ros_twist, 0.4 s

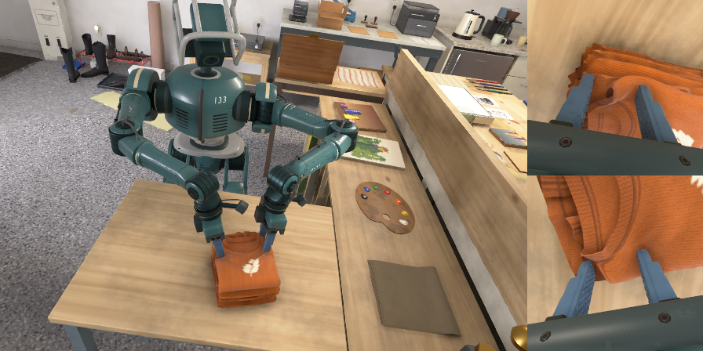R 543 114 80, 2 22 -97, 97 22 7, 47. L 513 239 81, 11 -9 -99, 97 22 9, 46. Base. Camera 1148 157 802, -79 6 -61, -1 99 12

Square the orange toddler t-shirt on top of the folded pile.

right_twist: {linear: {x: -0.010, y: -0.001, z: -0.002}, angular: {x: 0.00, y: -0.04, z: 0.00}}
right_gripper: {position: 0.034}
left_twist: {linear: {x: -0.011, y: -0.001, z: -0.002}, angular: {x: 0.01, y: -0.03, z: 0.00}}
left_gripper: {position: 0.033}
cmd_vel: {linear: {x: 0.000, y: 0.000}, angular: {z: 0.000}}
